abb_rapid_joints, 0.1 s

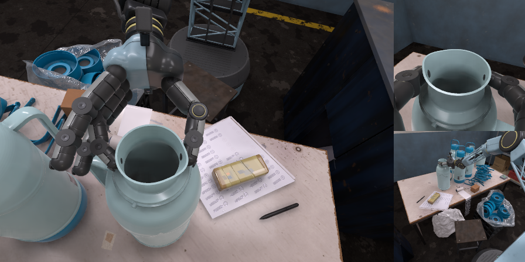R joints 20 56 21 76 -49 -27 110, 1118 -22 966, 92 31 -24, 32 -95 0, 75, tips 0 -54 176, 30 94 176, 0 44 175, -30 94 177. Torso joints 404. Camera 1232 33 1237, -52 0 -85, -19 97 12
MoveAbsJ [20.1,56.5,21.4,76.1,-48.5,-26.7,110.2], vmax, fine, tool0;
g_MoveTo 75.0;
Set_thumb [0.0,-53.8,175.8];
Set_index [30.3,94.4,176.2];
Set_middle [0.0,44.5,175.2];
Set_ring [-30.3,94.0,176.6];
Set_torso [404.4];

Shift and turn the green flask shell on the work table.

MoveAbsJ [22.9,58.8,23.5,72.0,-69.0,-29.1,125.2], vmax, fine, tool0;
g_MoveTo 60.0;
Set_thumb [0.0,-45.1,175.1];
Set_middle [0.0,31.4,173.2];
Set_torso [405.4];
